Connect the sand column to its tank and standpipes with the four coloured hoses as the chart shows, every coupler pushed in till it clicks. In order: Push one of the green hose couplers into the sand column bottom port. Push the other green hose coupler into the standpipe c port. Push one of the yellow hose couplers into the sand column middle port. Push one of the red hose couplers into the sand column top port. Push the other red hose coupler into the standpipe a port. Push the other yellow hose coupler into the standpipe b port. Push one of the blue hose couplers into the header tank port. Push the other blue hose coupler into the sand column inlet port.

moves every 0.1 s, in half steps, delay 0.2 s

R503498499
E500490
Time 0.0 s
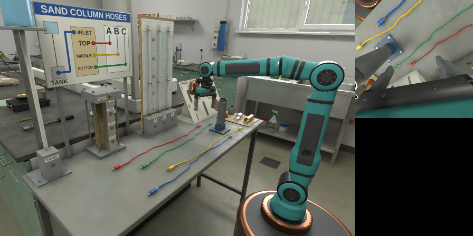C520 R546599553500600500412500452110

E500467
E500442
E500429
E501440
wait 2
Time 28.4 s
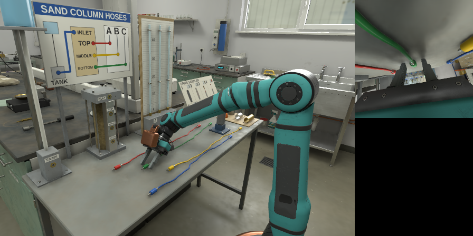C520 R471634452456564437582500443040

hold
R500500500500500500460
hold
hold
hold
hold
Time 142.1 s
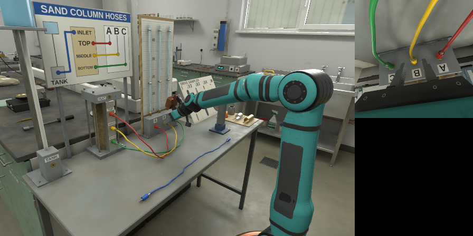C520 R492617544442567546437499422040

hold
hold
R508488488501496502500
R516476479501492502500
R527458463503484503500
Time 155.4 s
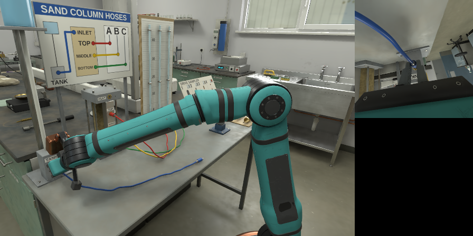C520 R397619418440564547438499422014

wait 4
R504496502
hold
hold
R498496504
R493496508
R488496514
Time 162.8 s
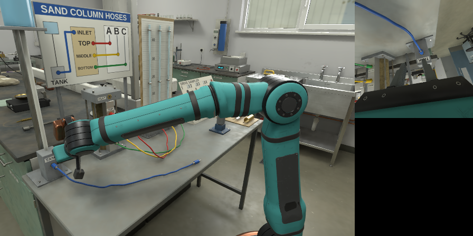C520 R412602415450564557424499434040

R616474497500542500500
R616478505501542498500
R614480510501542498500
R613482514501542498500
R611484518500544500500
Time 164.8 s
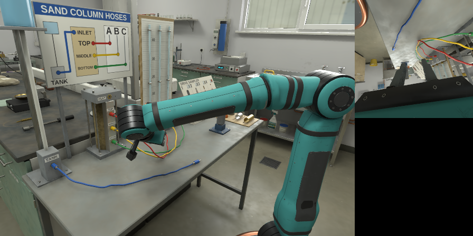C520 R487595435525565572406499533040

R598514573499542498500
R597516576500542500500
R595520577500542500500
R588520576500540500500
R582518574502536499500
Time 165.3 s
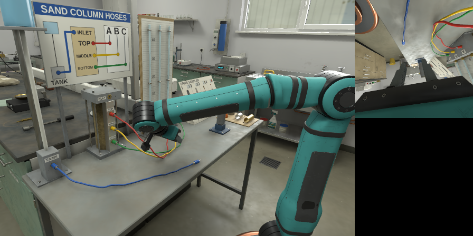C520 R505598448543565563418499557040

R568516564502530499500
R554512551501524499500
R535508533500516500500
hold
hold
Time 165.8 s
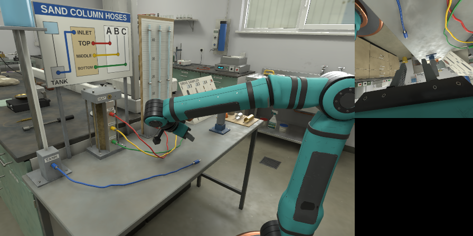C520 R518601460555565552432499573040

hold
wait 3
R504508501
R509518502500502500500
R516536503
R520550504500504500500
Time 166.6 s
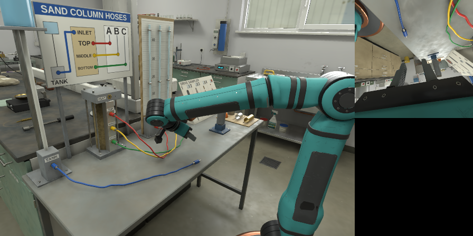C520 R520602462557565551434500575040

R524562505500504500500
R527572505500506500500
R529578506
R530580507500506500500
R529576509
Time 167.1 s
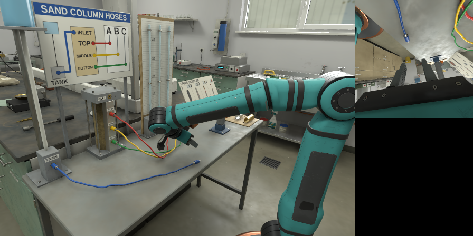C520 R523611463558565549435500576040

R528572507500504500500
R523562506500504500500
R517554504
R512544502
R506536499
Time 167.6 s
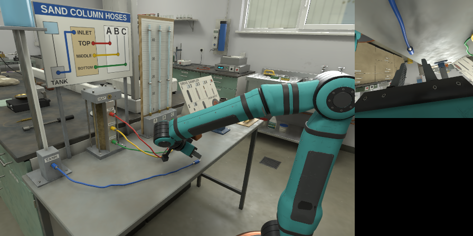C520 R528626464560564548438500578040

R503528500
R503522500
R503516500
R501512498
R501508498
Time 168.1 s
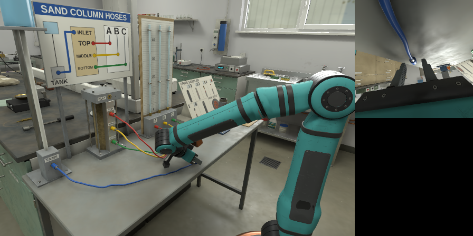C520 R529633464560564547438500579040

hold
hold
R502500501499500502460
hold
hold
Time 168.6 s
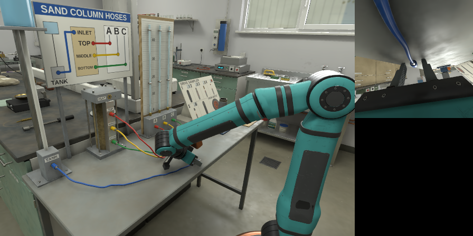C520 R529635464560564547438500579040

R502500501
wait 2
R502498501
R502494501
R502490501
R503484500
R503478500
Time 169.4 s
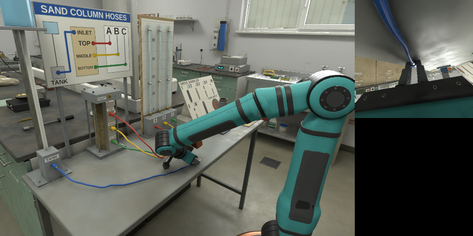C520 R529634465560565547438500579014

R501474498
R495472493
R489468489500496500500
R479460481501492498500
R470452477500490500500
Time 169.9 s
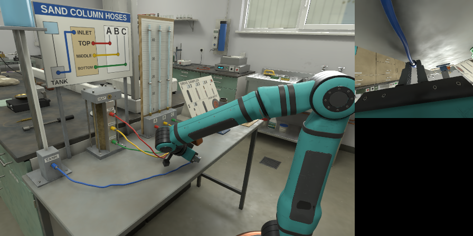C520 R529631464560565547438500579014

R461440471500486500500
R456432469500482500500
R454426468500478500500
R453422469500476500500
R454420470500474500500
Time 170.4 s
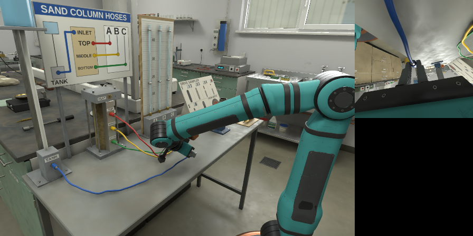C520 R522621460556565552432500573014

R455418471501472501500
R457420474501470501500
R458420475501468502500
R460422478500468500500
R460422479500468500500
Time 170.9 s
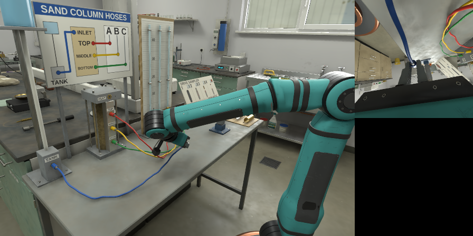C520 R513606454546565561420500560014

R462426482500468500500
R462430483500468500500
R462434484500468500500
R460438486501466502500
R460442489501466502500
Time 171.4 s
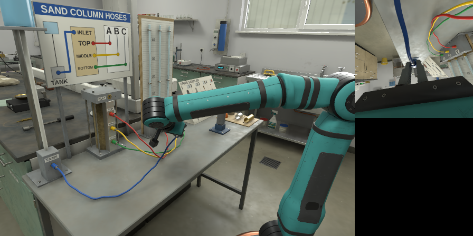C520 R504591450531565570409500541014

R460446490501466502500
R459450493500468500500
R458454494500468500500
R458456496500468500500
R456456497500466502500
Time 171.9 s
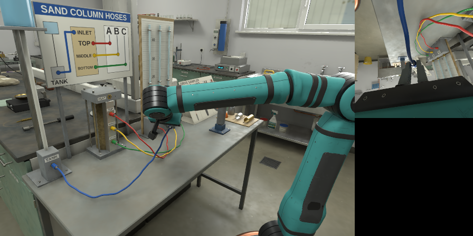C520 R497583449517565574403500522014

R453458498500466502500
R452458500500466502500
R450462500500468500500
R448462502502468500500
R448464506502468500500
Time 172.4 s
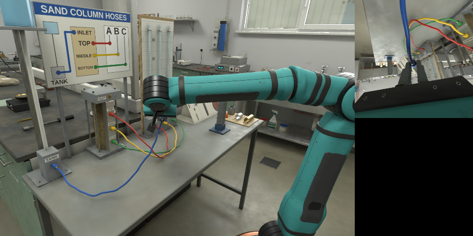C520 R488575448501565576400500501014

R448466508500466502500
R447466509500466502500
R446468511500466502500
R447470515500468502500
R447474519502468502500
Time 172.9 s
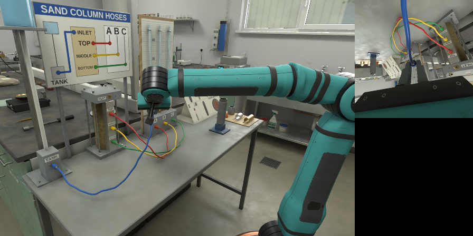C520 R477568450483565574402500478014

R447478521501468502500
R447482521502466501500
R446486526500466500500
R446490528500466500500
R444492531499468502500
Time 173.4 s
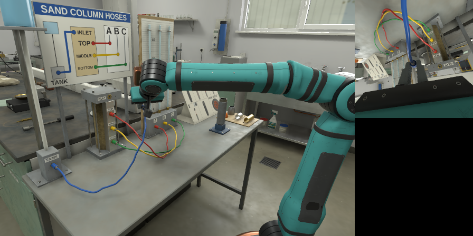C520 R467565453468564570409500458014

R442494535501468503500
R439494539501468503500
R436494543502468501500
R431494545500466500500
R429494549500466500500
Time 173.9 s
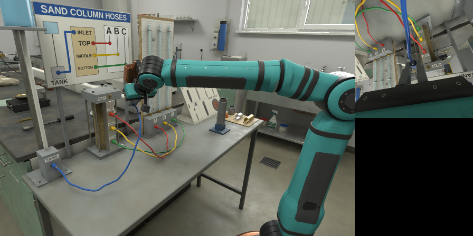C520 R455564460454564561420500440014

R431496550499468502500
R436494548500472503500
R447494540500478503500
R460494533501482501500
R475496520
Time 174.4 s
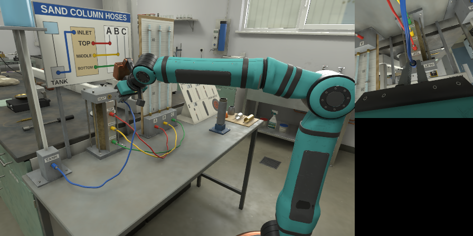C520 R443564468444565552432500427014

hold
hold
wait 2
R497498503
R494498505
R488498510
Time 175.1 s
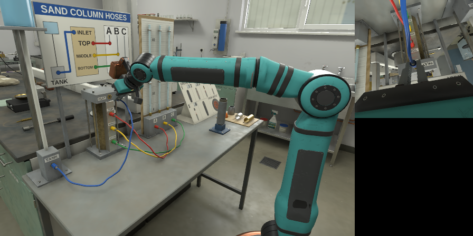C520 R439564471441564549437500423014

R485498513
R485498513
R486498511
R489498509
R492496506
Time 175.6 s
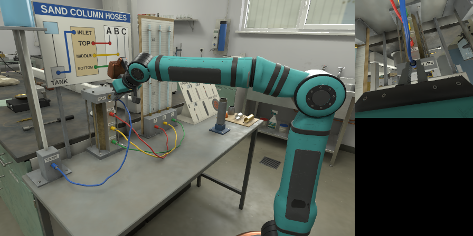C520 R436564473441564549437500423014

hold
hold
hold
hold
R501498502
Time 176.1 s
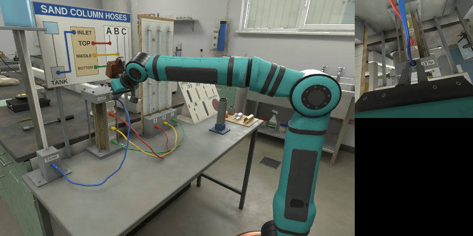C520 R434564474441564549437500423014

R500498503
R498498504
R498496504
R497496505
R495496507
R495498507
R494498508
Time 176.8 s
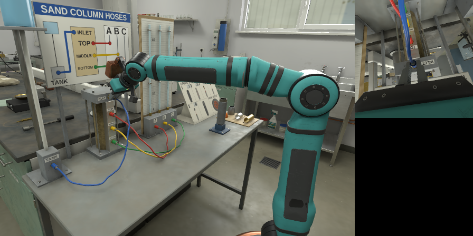C520 R433564475441564549437500423014

R494496508
R494498508
R492498509
R492498509
R490498510
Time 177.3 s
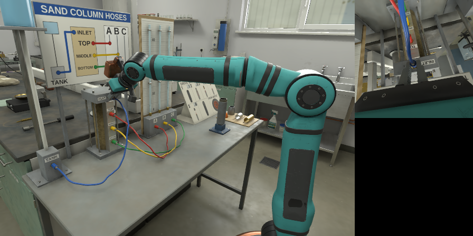C520 R432564476441565548437500423014

R489498512
R489498512503500503500
R489500512
hold
hold
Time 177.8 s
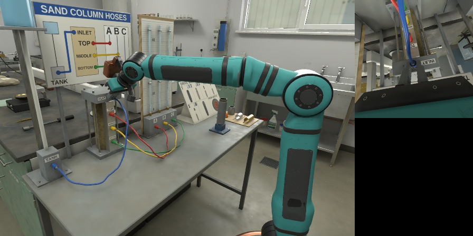C520 R431564477441565548437500423014

hold
R495498507
R498498504
R501498502
R504498499
R506496498
R507496496500500500500
hold
R507496496
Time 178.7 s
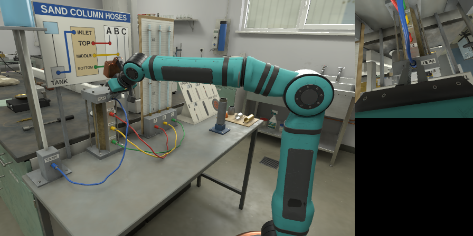C520 R431564477440564549437500423014

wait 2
R506496498497500500526
R504496499
R503496500
R500498503500500500500
R503496500
R506490495
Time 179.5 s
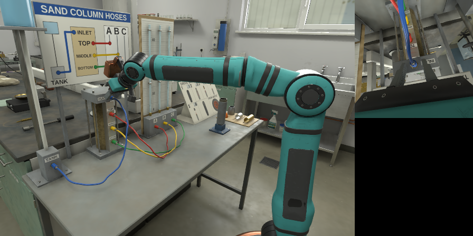C520 R431564477440564548437499423040

R515480487
R525472483
R534462475
R542458469500500500540
R543460470500500500540
